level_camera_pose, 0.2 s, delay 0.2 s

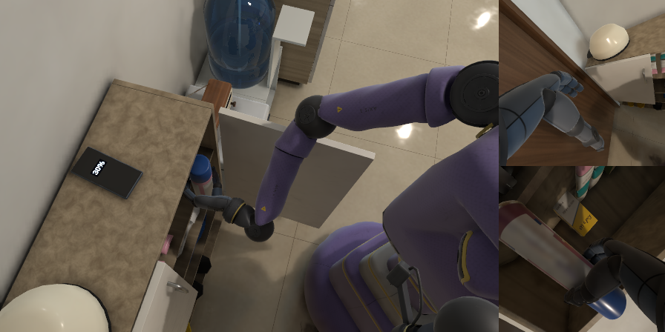R -105 941 356, -32 2 95, -95 1 -33, 48, tips 17 4 107, 26 67 107, 7 67 107. L 134 590 -39, 1 100 0, 87 0 49, 83, tips 17 11 104, 26 -92 107, 7 -92 107. Camera 1841, 2 93 38, 100 -2 0
R474735339468502595405501467048t500500500i500500500m500500500 L534647240501600500587500549083t500500500i500500500m500500500

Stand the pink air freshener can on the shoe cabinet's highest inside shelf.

R464735347467502594405501467033t501532497i500474491m500485496
